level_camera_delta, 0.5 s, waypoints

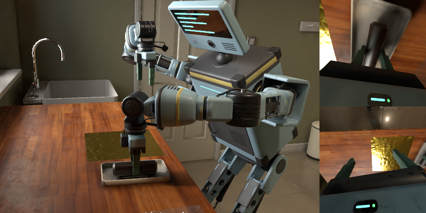R -51 266 1274, 2 100 -1, 45 -2 -89, 110. L -61 466 870, 0 100 0, 21 0 -98, 41. Camera 495, 1 29 96, 100 -4 0

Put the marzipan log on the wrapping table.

R496509503499515495500 L499486501499500500496
